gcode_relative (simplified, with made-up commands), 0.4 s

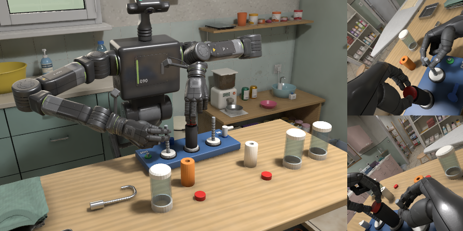R 517 -119 117, 0 95 -31, 100 0 0, 5, tips 15 36 124, 24 55 125, 6 57 125, -10 43 56, -22 42 51. L 516 -24 147, -1 0 -100, -87 50 0, 17, tips 15 -31 123, 24 -63 125, 6 -63 124, -10 -42 57, -22 -42 51. Camera 1400 -473 576, -85 37 -39, 41 91 -3

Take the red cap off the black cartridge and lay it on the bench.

T1 G91 G1 X0.9 Y0.4 Z14.2 A0.0 B0.0 C0.0 S0.0
T2 G91 G1 X0.6 Y-0.4 Z-3.7 A0.0 B0.0 C0.0 S44.2
T2 M100 (thumb) -1.1 18.8 2.3
T2 M100 (index) 0.6 -11.8 0.4
T2 M100 (middle) 0.0 -11.4 1.6
T2 M100 (ring) -0.6 -0.1 3.9
T2 M100 (little) 1.0 3.0 5.4
